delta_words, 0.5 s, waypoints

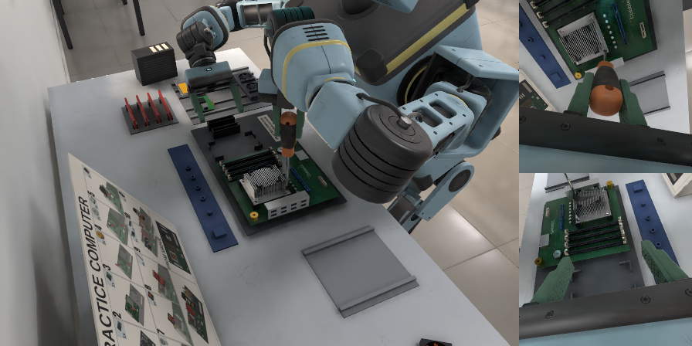R -106 601 904, 33 57 -75, -92 0 -40, 90. L 49 520 714, 0 100 -1, 98 -1 -21, 31. Base. Camera 732, -1 66 75, 100 2 0

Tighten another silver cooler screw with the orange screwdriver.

R right 0 L down 2 cw 9 close 31 B500500500
